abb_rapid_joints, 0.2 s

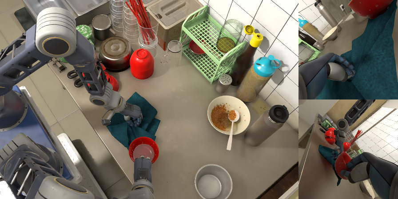R joints 77 40 21 126 53 57 -156, 488 -314 130, 24 31 -92, 57 72 39, 0, tips 14 31 103, 17 41 105, 5 39 104, -10 41 102. L joints -24 48 6 127 -18 -32 15, 576 -140 16, -11 -18 -98, -84 55 -1, 0, tips 14 -34 104, 18 -48 105, 4 -46 105, -10 -41 101. Torso joints 555. Camera 375 -510 1090, 27 35 -90, 81 -59 1
T_ROB_R: MoveAbsJ [76.6,39.6,20.6,126.1,53.1,56.9,-155.9], vmax, fine, tool0;
T_ROB_R: g_MoveTo 0.0;
T_ROB_R: Set_thumb [14.1,31.4,102.9];
T_ROB_R: Set_index [17.3,41.2,104.6];
T_ROB_R: Set_middle [4.8,39.4,103.6];
T_ROB_R: Set_ring [-10.0,40.9,102.3];
T_ROB_L: MoveAbsJ [-23.7,47.6,5.9,127.0,-17.7,-32.4,15.4], vmax, fine, tool0;
T_ROB_L: g_MoveTo 0.3;
T_ROB_L: Set_thumb [14.1,-34.1,103.8];
T_ROB_L: Set_index [17.8,-48.0,104.6];
T_ROB_L: Set_middle [3.7,-46.0,104.5];
T_ROB_L: Set_ring [-10.0,-40.9,100.9];
Set_torso [554.9];

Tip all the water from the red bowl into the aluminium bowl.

T_ROB_R: MoveAbsJ [76.6,39.4,20.5,126.0,53.1,56.9,-155.8], vmax, fine, tool0;
T_ROB_R: Set_thumb [14.3,54.3,91.9];
T_ROB_R: Set_index [15.4,23.9,95.1];
T_ROB_R: Set_middle [4.3,34.0,100.2];
T_ROB_R: Set_ring [-9.3,35.9,99.7];
T_ROB_L: MoveAbsJ [-23.5,47.9,5.9,127.0,-17.8,-32.4,15.4], vmax, fine, tool0;
T_ROB_L: g_MoveTo 3.4;
T_ROB_L: Set_thumb [12.4,-31.1,104.6];
T_ROB_L: Set_index [17.8,-47.7,105.0];
T_ROB_L: Set_middle [3.6,-47.0,104.2];
T_ROB_L: Set_ring [-10.2,-42.9,101.9];
